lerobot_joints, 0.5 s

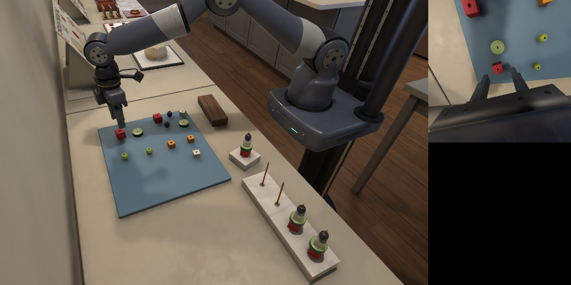R joints 15 69 40 0 72 -25, 677 -161 86, 0 0 -100, -19 98 0, 48. Torso joints 530. Base. Camera 714 554 590, -35 -66 -66, -90 43 5
{"j1.pos": 14.7, "j2.pos": 68.7, "j3.pos": 39.7, "j4.pos": 0.0, "j5.pos": 71.8, "j6.pos": -25.3, "grip.pos": 43, "t1.pos": 530.0, "forward.pos": 0.0, "left.pos": 0.0, "turn_left.pos": 0.0}

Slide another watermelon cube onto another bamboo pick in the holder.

{"j1.pos": 15.0, "j2.pos": 73.8, "j3.pos": 38.1, "j4.pos": -0.1, "j5.pos": 68.1, "j6.pos": -25.7, "grip.pos": 41, "t1.pos": 530.0, "forward.pos": 0.0, "left.pos": 0.0, "turn_left.pos": 0.0}
